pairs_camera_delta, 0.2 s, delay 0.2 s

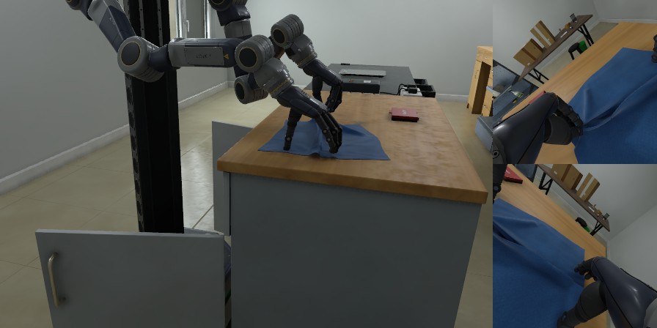R 144 -43 935, 6 94 33, 97 3 -26, 91, tips 15 -6 125, 21 100 126, 4 102 125, -13 97 122, -28 97 106. L 215 -144 1130, 0 94 35, -97 -8 23, 0, tips 15 -39 126, 22 -52 126, 4 -50 125, -13 -47 122, -27 -49 109. Camera 1151, 1 -94 -35

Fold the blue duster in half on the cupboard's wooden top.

R: position x=-12 y=+0 z=+4 rotation rx=+0.1 ry=+0.0 rz=-0.1 grip=+4 thumb thumb_x=+1 thumb_y=-4 thumb_z=-1 index index_x=+0 index_y=+2 index_z=-1 middle middle_x=+0 middle_y=+0 middle_z=+0 ring ring_x=+0 ring_y=+5 ring_z=+0 little little_x=+0 little_y=+4 little_z=-2 | L: position x=-12 y=-2 z=+4 thumb thumb_x=+1 thumb_y=-12 thumb_z=-4 index index_x=-1 index_y=+8 index_z=-3 middle middle_x=+0 middle_y=+2 middle_z=+0 ring ring_x=+0 ring_y=+0 ring_z=+0 little little_x=+0 little_y=+0 little_z=+0
